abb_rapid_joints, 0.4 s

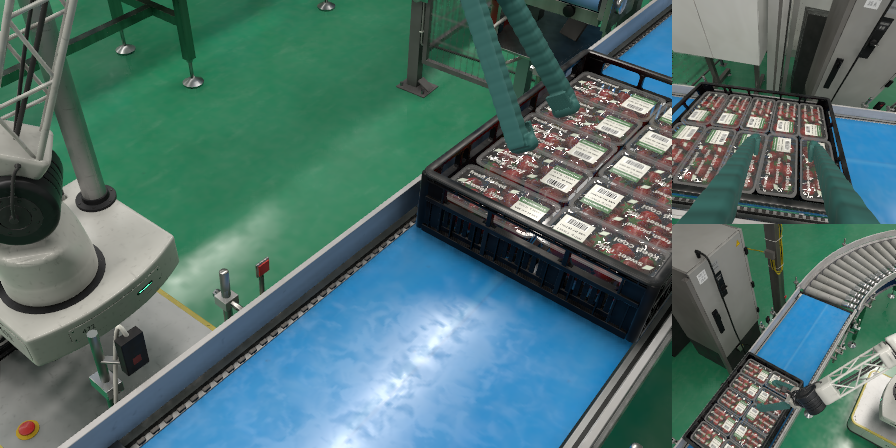R joints -52 19 98 -43 49 77, 773 577 166, 61 -6 -79, -2 -100 6, 123. Torso joints 180. Camera 1136 -400 856, -47 56 -68, 78 63 -1
MoveAbsJ [-52.4,19.3,97.7,-43.3,49.5,77.3], vmax, fine, tool0;
g_MoveTo 123.4;
Set_torso [180.0];

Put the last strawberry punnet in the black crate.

MoveAbsJ [-52.5,18.0,93.0,-40.1,53.9,72.8], vmax, fine, tool0;
g_MoveTo 180.9;
